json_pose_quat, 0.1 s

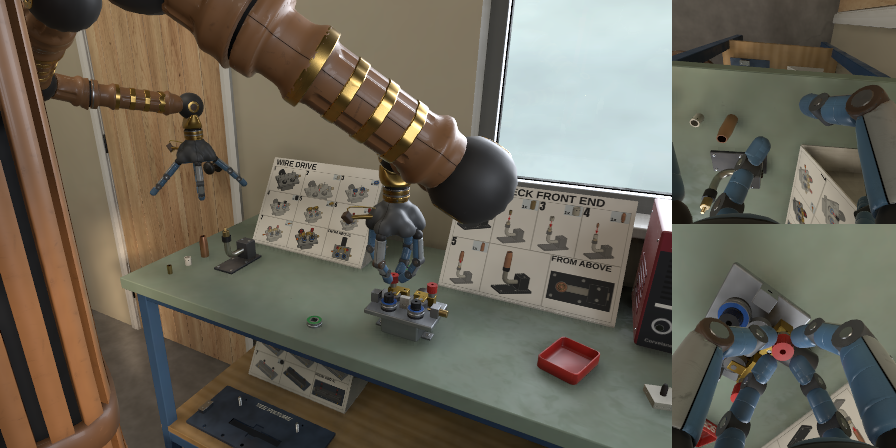R 604 -109 119, 0 -1 -100, 97 23 0, 27, tips 0 -23 179, 23 0 178, -1 23 178, -24 -1 179. L 451 655 168, 0 0 -100, 32 95 0, 50, tips 0 35 179, 146 0 157, 0 -35 179, -146 0 158. Base. Camera -91 -793 606, 57 74 -35, 79 -61 -1
{"right": {"position": [0.604, -0.109, 0.119], "rotation": [0.004, 0.619, 0.786, -0.001], "gripper": 0.027, "thumb": [0.000, -0.023, 0.179], "index": [0.023, 0.000, 0.178], "middle": [-0.001, 0.023, 0.178], "ring": [-0.024, -0.001, 0.179]}, "left": {"position": [0.451, 0.655, 0.168], "rotation": [0.000, 0.160, 0.987, -0.002], "gripper": 0.050, "thumb": [0.000, 0.035, 0.179], "index": [0.146, 0.000, 0.157], "middle": [0.000, -0.035, 0.179], "ring": [-0.146, 0.000, 0.158]}, "base": [0.000, 0.000, 0.000]}

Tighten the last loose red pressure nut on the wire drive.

{"right": {"position": [0.605, -0.109, 0.119], "rotation": [-0.001, 0.430, 0.903, -0.002], "gripper": 0.028, "thumb": [0.000, -0.024, 0.179], "index": [0.023, 0.000, 0.179], "middle": [0.000, 0.024, 0.179], "ring": [-0.024, 0.000, 0.179]}, "left": {"index": [0.145, 0.000, 0.157], "middle": [0.000, -0.036, 0.179]}}
